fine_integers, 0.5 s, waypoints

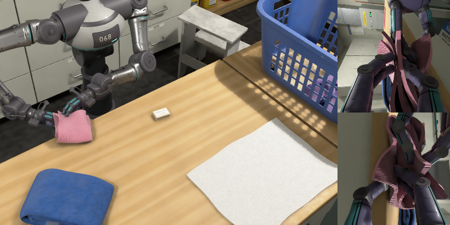R 270 -285 12, 79 60 -13, 10 8 99, 0, tips 0 -5 97, 8 3 98, -8 4 98. L 269 -260 44, 24 -96 -15, -4 14 -99, 4, tips 0 12 98, 8 -5 99, -8 -2 96. Camera 1234 -649 1076, -53 46 -71, 61 79 5
26982,-28545,1230,8913,17937,15729,0,0,-544,9651,760,297,9780,-760,421,9763,26915,-26023,4392,-2763,22495,-19368,376,0,1170,9760,760,-452,9865,-760,-221,9634

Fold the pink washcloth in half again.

26983,-28531,1180,8950,17973,15700,0,0,1260,8577,760,-1164,8962,-760,-1030,8961,26960,-26650,4382,-2758,22538,-19349,0,0,-1036,8589,760,1382,8908,-760,1103,8942
